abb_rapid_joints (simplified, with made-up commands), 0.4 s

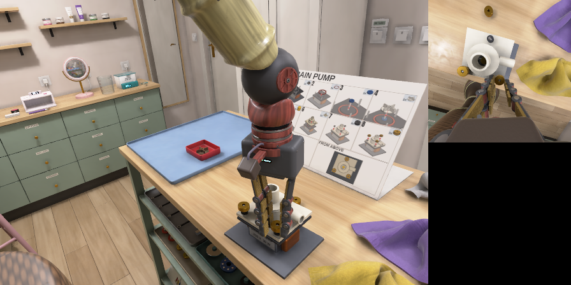R joints 13 9 36 99 0 35 -31, 524 -118 99, 1 -1 -100, 31 -95 1, 22. Torso joints 255. Camera 209 -385 466, 54 73 -42, 77 -63 -11
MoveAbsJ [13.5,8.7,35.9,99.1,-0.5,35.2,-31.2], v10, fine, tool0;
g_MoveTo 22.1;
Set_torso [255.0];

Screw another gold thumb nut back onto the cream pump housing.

MoveAbsJ [14.1,9.6,35.5,98.1,0.3,36.2,-62.7], v20, fine, tool0;
g_MoveTo 37.4;
